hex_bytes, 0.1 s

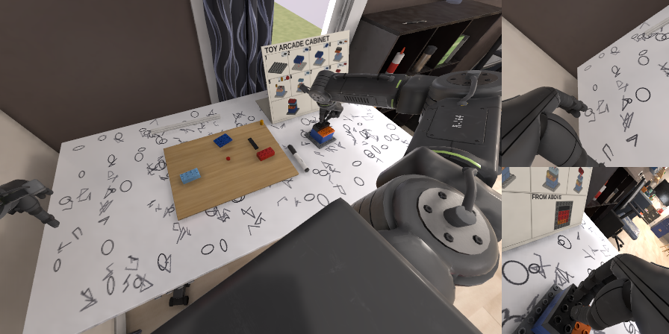R 286 485 573, 0 100 0, 82 0 58, 6, tips 13 30 105, 20 49 106, 6 49 106, -8 34 56, -18 33 50. L -442 381 161, 0 100 0, 68 0 -73, 81, tips 12 8 104, 20 -86 105, 5 -87 105, -9 -34 55, -18 -33 50. Base. Head -33 55. Camera 1284, 0 82 58, 100 0 0

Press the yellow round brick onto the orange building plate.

85C7AD7FD80E7ED7A6A027FF7CD800800826800800827800800800800800800800800800800800800800000800800800800800800800800800800800800800800800800800800800800
